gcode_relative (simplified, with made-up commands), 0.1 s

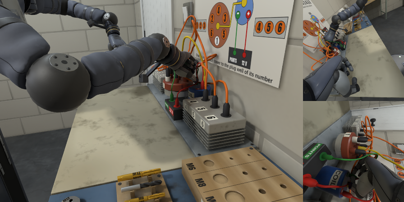R 663 -83 114, 75 -15 -64, 20 98 0, 0, tips 18 35 107, 19 57 109, 6 44 67, -10 40 60, -21 40 54. L 393 243 142, -16 -6 -98, -34 94 0, 11, tips 17 -29 106, 18 -65 107, 7 -44 74, -10 -40 66, -22 -39 59. Base. Camera 372 -721 321, 18 91 -37, 98 -21 -6

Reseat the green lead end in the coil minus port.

T1 G91 G1 X-0.2 Y1.5 Z1.9 A0.0 B0.0 C0.0 S0.2
T2 G91 G1 X0.0 Y0.0 Z0.0 A0.0 B0.0 C0.0 S11.0
